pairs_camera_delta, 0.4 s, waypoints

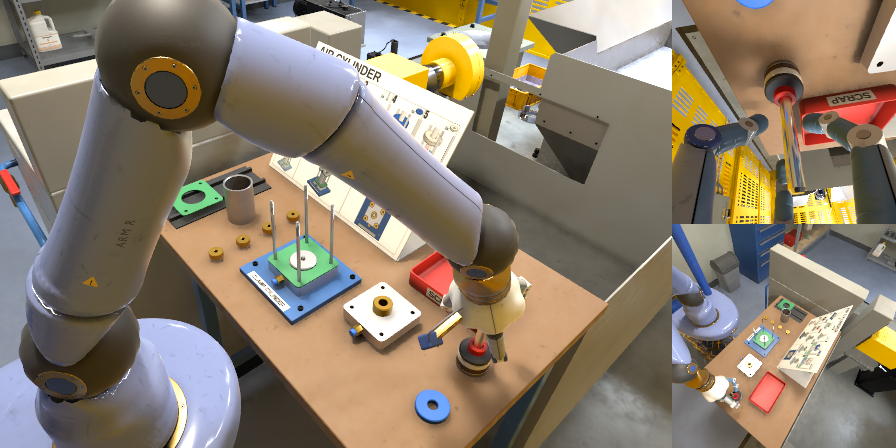R 216 143 699, 29 50 81, -9 -83 55, 48, tips 0 -26 147, 24 15 146, -36 21 147. Base. Camera 646, 3 -77 -64

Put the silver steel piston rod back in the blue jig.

position x=-4 y=-13 z=-7 rotation rx=-11.8 ry=-10.6 rz=+4.9 grip=-15 thumb thumb_x=+0 thumb_y=+5 thumb_z=-2 index index_x=-6 index_y=-4 index_z=-2 middle middle_x=+12 middle_y=-7 middle_z=-2 | base forward=+0 left=+0 turn_left=+0.0
